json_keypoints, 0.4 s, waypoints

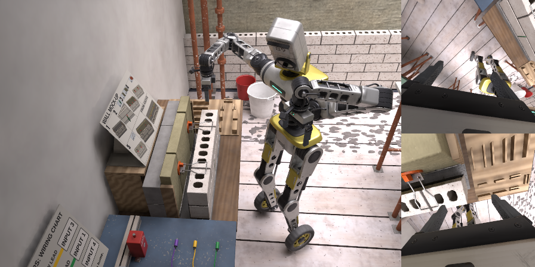R 298 -360 337, 0 0 -100, -56 -83 0, 104. L 279 336 559, 0 0 -100, 0 -100 0, 110. Base. Camera 985 1093 1470, -29 -69 -66, -89 45 -8
{"right": {"points": [298.3, -359.8, 456.8, 332.8, -308.8, 336.7, 263.9, -411.6, 337.0]}, "left": {"points": [278.7, 336.3, 678.7, 279.0, 271.2, 558.7, 278.7, 401.2, 558.6]}, "base": [0.0, 0.0, 0.000]}

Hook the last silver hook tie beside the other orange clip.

{"right": {"points": [260.6, -418.7, 460.5, 295.9, -365.6, 340.0, 223.7, -473.3, 341.1]}, "left": {"points": [278.6, 336.3, 678.7, 278.9, 271.3, 558.7, 278.7, 401.3, 558.7]}}
